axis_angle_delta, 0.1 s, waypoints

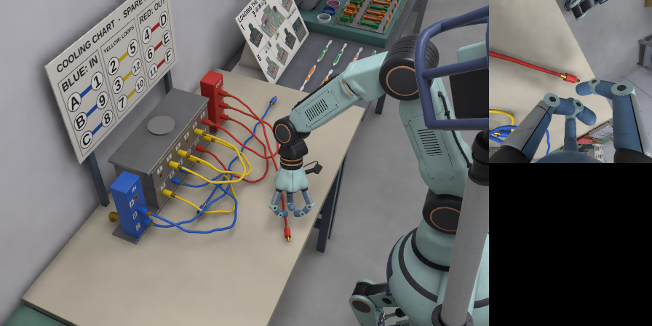R 341 75 924, -16 31 -94, -42 84 34, 26, tips 0 27 103, 15 9 133, -15 9 133. Base. Camera 89 896 2014, 30 -63 -72, -91 -42 -1

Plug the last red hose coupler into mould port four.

position: 0.5 0.0 -2.1; gripper: 2.6; thumb: 0.0 0.1 -0.1; index: 0.0 0.0 0.0; middle: 0.0 0.0 0.0
base: 0.0 0.0 0.0
